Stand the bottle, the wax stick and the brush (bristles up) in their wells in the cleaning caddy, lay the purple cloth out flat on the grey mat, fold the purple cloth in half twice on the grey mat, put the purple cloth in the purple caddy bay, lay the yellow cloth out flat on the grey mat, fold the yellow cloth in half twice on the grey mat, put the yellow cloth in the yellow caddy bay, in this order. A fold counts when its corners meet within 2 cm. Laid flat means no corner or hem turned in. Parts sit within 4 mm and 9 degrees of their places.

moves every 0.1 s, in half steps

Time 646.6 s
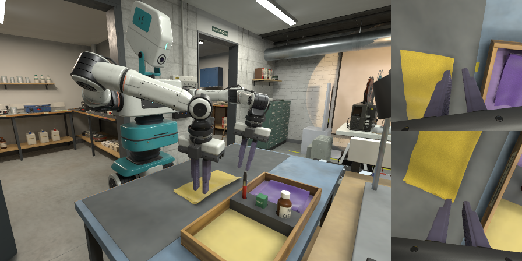C512 R504575388501599516587507451022e433486382 L549575429483599498586514452021e555505504

R495470503493482489500 L498472496494480492500
R496478505494486492500 L497480497497486495500
R497486503497490495500 L500486500498492499500
L500496500500496500500
hold
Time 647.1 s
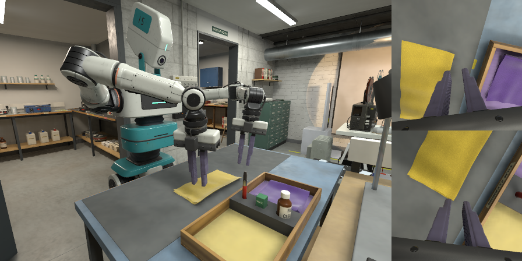C512 R504571388505599513591500459022e428483381 L548571429487599494591510460021e556500507

hold
L500500500
R500500500500500500540 L500500500500502500540
R499500502500504500540 L498500499500504500540
R497502503500508497540 L497500497498506499540
R498502509501514496540 L494500498498514499535
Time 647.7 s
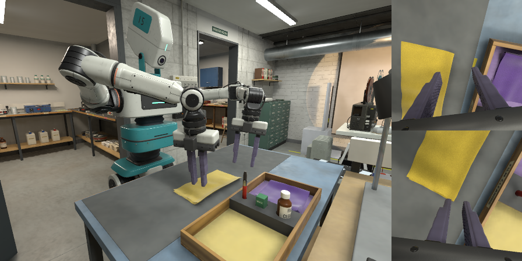C512 R503571389507599513589499455026e427483381 L548571428487599494589509456062e556501507

R496500515501520496540 L490500497500522497500
R495500516501526496534 L487502494500526497500
R493502518502530494500 L487502494498530499500
R495502519501532493500 L488500493498532499500
R495502519501532493500 L488500493498532499500
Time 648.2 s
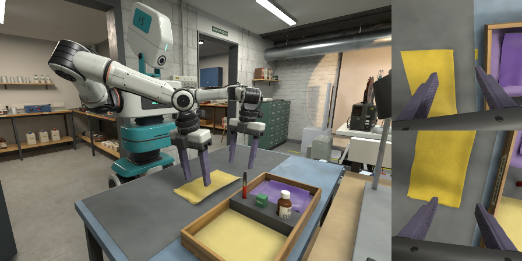C512 R502571394516598510574495433071e421480380 L545571426488599497574507433071e555501504

R493502518502532494500 L487500494500532497500
R493500518502532494500e478498495 L487502494500532497500
R493500518501532493500 L485502493497532497500
R494502521501532493500e483500496 L486500491497532497500e493494489
R494502521502532494500 L486498491500532497500
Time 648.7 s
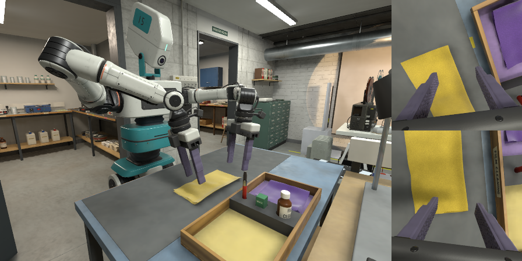C512 R500571399524597506552492415071e416478380 L541571425489599499553504415071e553501501

R493502518502530494500e487498497 L488500493500532497500
R493502518502530494500 L488502493498532499500
R494502521502532494500e493496499 L488502493498530499500
R493500518501532493500e494502498 L486502491498532499500
R493500518501532493500 L486502491497532497500
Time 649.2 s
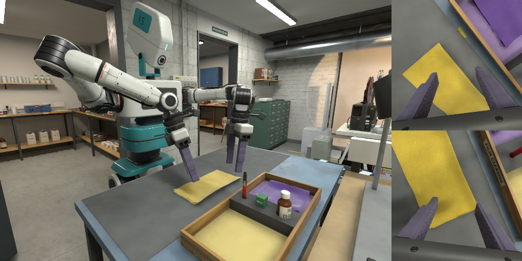C512 R498572404532595498521491403071e414477379 L537571422491600501521503402071e551501497

R493500518502532494500 L488502493498532496500
R495500519502532494500 L488502496500532497500
R495502519501532493500 L487502494498532499500
R496504520501532493500 L486504491498532499500
R501506521502532494500 L484506492498532499500
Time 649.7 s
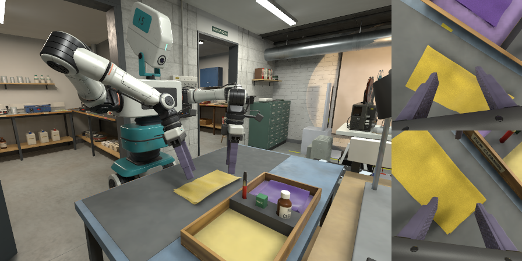C512 R497572410536593489490492401071e417475381 L533572420494600502490501401071e549502494

R507508523502532494500 L482510490500530497500
R511508527501532493500e546496517 L482512490498530496500
R517510529501532493500 L479512491497532497500e492500488
R519512531502532494500 L478514490498532499500
R519514528502532494500 L479514488498532499500
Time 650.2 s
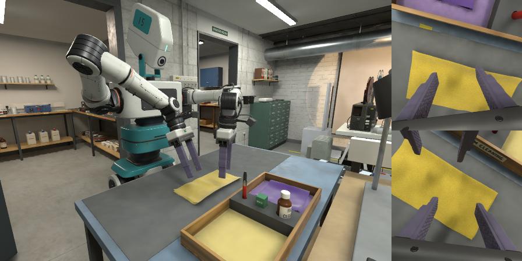C512 R501575417536591479460495409071e429475386 L528576417497600502460501408071e547503490

R520514526501532493500 L479514488498532499500
R519514528501532493500e558508527 L479514491498532499500
R517512529501532493500 L479514491497532497500
R516512528501530493500 L479516491497530497500
R514518524502524494500 L484520492500524497500
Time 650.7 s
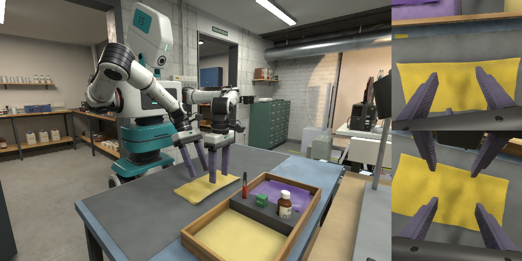C512 R506579424534589469436498423071e445479393 L522579415499600501437500423071e544506487

R515522517501520496500 L487524494501520498500
R511526509500512497500 L490526497500512500500
R507526503501506498500 L494526501497506500500
R503520500 L497520503
R500512500 L499512502500500500500
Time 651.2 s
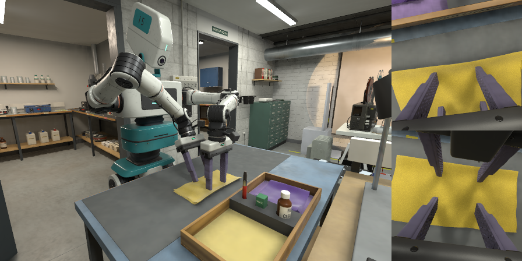C512 R508585427533588467428500431071e452484396 L520586414500600500429500430071e543509486

R500504500 L500506500
L500502500
hold
R500500500
hold
R500504500 L500502500
R502508501 L502506501
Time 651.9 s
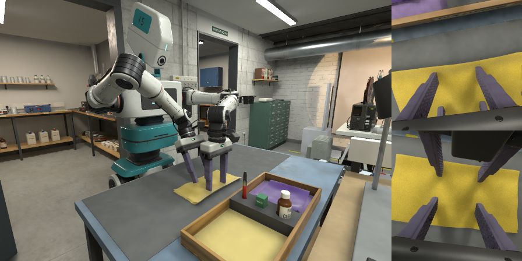C512 R509586427533588467428500430071e452485396 L520587414500600501429500430071e543510485

R502510501 L502510501
R502510501 L502512501
R500510500e506500505 L502510501
R500508500 L500508500
R502506501 L498506499
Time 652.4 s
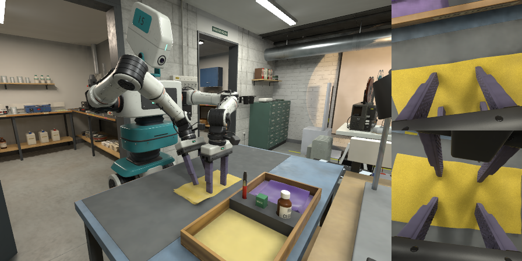C512 R509588427533588466428500430071e453486397 L520589415500600501429500430071e543511486

R500508500 L498508499
R500500500 L500500500
hold
hold
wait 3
R501502498 L498502499
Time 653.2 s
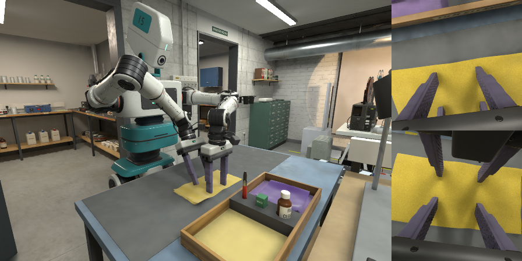C512 R509588427533588467428500430071e453486397 L520589415500600501429500430071e543511486

R501504498 L498506499
R501504498 L500508500
R501506498
hold
R503508497500500500500 L500510500
hold
R501508498
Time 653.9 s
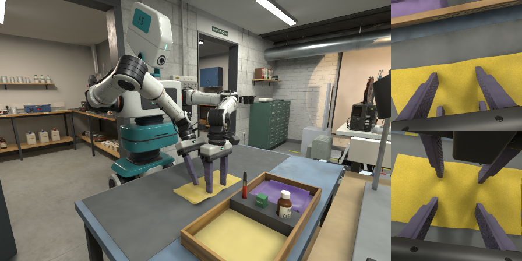C512 R509588427533588466428500430071e453486397 L520589415500600500429500430071e543511485

hold
hold
R501508498500500500495 L500510500500500500495
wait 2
L500510500502500501495
hold
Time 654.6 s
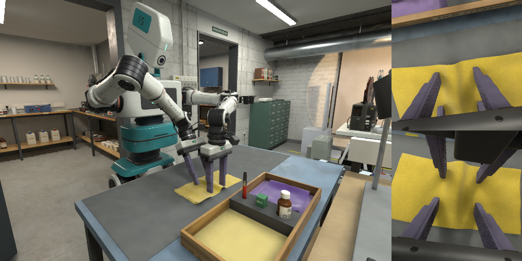C512 R509588427534588466428500430066e454486397 L520589414500600500429500430062e543511485

R498508499502500501495 L502510501500500500497
hold
hold
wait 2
R500508500502500501495 L500510500502500501495
hold
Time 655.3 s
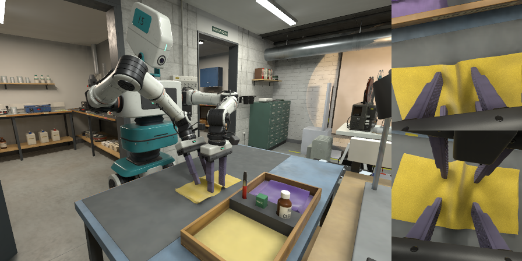C512 R509588427533588466428500430056e453486397 L520589414500600500429500430054e543511485

R500508500502500501495 L502510501500500500495
hold
R498508499502500501497
hold
hold
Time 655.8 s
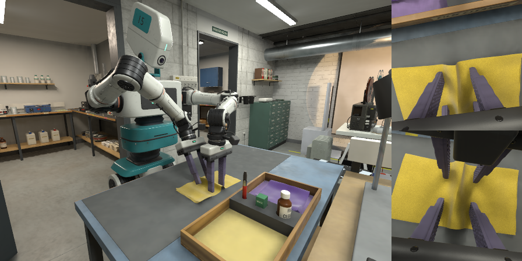C512 R509588427533588467428501430049e453486397 L520589414500600500429500430049e543511485

hold
hold
hold
R500508500500500500495 L502510501502500501495
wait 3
L502510501500500500495
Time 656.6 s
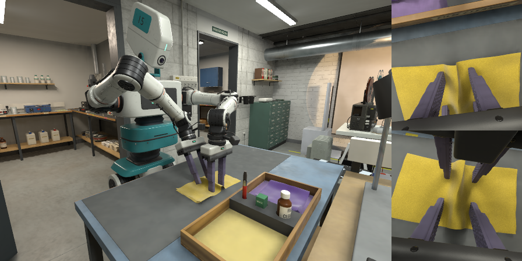C512 R509588427534588466428501430049e454486397 L520589414500600500429500430045e543511485

hold
L500510500500500500497
R498508499502500501495
hold
hold
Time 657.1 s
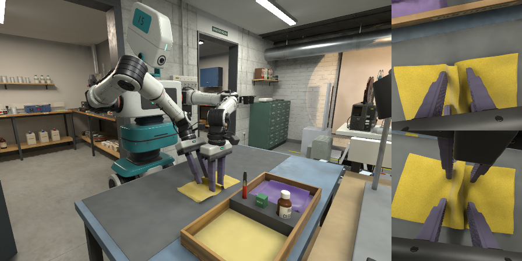C512 R509588427534588466428501430039e453486397 L520589414500600500429500430037e543511485

hold
hold
L502510501502500501505
hold
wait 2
L502510501500500500496
